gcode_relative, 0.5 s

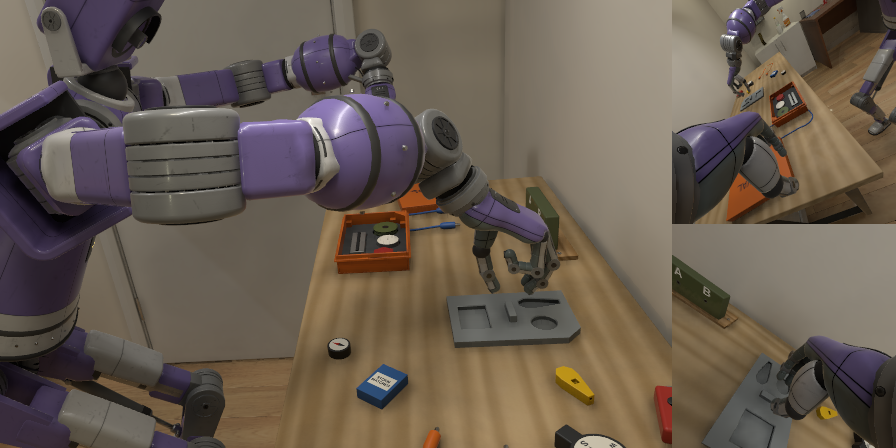R 614 -333 60, 0 0 -100, 96 -28 0, 27, tips 15 25 125, 23 68 126, 6 68 125, -10 40 66. L 585 190 92, 0 0 -100, 15 99 0, 22, tips 16 -21 125, 15 -72 126, 7 -43 74, -10 -40 66. Base. Camera 307 -918 451, 14 90 -41, 97 -20 -11

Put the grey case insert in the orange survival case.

T1 G91 G1 X-0.7 Y0.5 Z-6.5 A0.0 B0.0 C0.0 S25.1
T1 M100 (thumb) -0.1 -1.8 0.3
T1 M100 (index) 0.0 -0.9 0.4
T1 M100 (middle) 0.0 -1.3 0.4
